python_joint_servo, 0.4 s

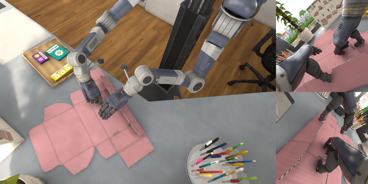R joints 23 50 -55 53 71 -70 -63, 576 -96 749, 0 -1 -100, 26 97 -1, 28, tips 16 17 107, 16 77 107, 6 44 74, -10 40 66, -21 39 60. L joints 7 28 -38 86 1 -62 22, 579 24 812, 20 -5 -98, -95 23 -21, 96, tips 16 11 123, 21 -105 125, 4 -106 125, -13 -107 121, -28 -105 102. Torso joints 530. Base. Camera 807 282 1554, -45 -26 -86, -65 75 11
right.servo_j([0.403, 0.881, -0.964, 0.926, 1.248, -1.214, -1.107])
right.gripper.move(0.028)
right.move_thumb(0.016, 0.017, 0.107)
right.move_index(0.016, 0.077, 0.107)
right.move_middle(0.006, 0.044, 0.074)
right.move_ring(-0.010, 0.040, 0.066)
right.move_little(-0.021, 0.039, 0.060)
left.servo_j([0.114, 0.494, -0.669, 1.508, 0.014, -1.089, 0.385])
left.gripper.move(0.096)
left.move_thumb(0.016, 0.011, 0.123)
left.move_index(0.021, -0.105, 0.125)
left.move_middle(0.004, -0.106, 0.125)
left.move_ring(-0.013, -0.107, 0.121)
left.move_little(-0.028, -0.105, 0.102)
torso.move(0.530)
base.move(0.000, 0.000, 0.000)

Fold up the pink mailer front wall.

right.servo_j([0.391, 0.879, -0.973, 0.899, 1.234, -1.205, -1.109])
right.gripper.move(0.033)
right.move_thumb(0.015, 0.016, 0.106)
right.move_index(0.014, 0.084, 0.112)
right.move_middle(0.006, 0.044, 0.075)
left.servo_j([0.106, 0.508, -0.666, 1.460, 0.016, -1.051, 0.389])
left.gripper.move(0.090)
left.move_thumb(0.014, 0.007, 0.124)
left.move_index(0.021, -0.106, 0.124)
